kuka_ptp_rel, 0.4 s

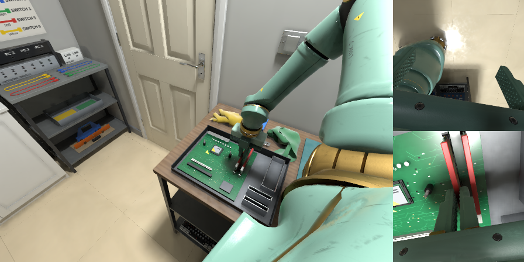R joints -25 125 -23 120 -93 31 99, 298 -463 69, 0 0 -100, -97 -24 0, 6. L joints 53 127 -63 127 127 -80 -64, 221 520 218, 1 0 -100, 100 0 1, 110. Torso joints 345. Base. Head -43 43. Camera 123 -56 567, 54 -50 -68, -68 -73 0

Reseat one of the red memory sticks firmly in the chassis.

R: PTP_REL {A1 -1.66, A2 -0.68, A3 0.87, A4 -0.68, A5 -1.19, A6 -0.38, A7 1.01}
R: GRIP(0.1)
L: PTP_REL {A1 -0.05, A2 -0.01, A3 0.12, A4 0.05, A5 0.03, A6 -0.05, A7 0.11}
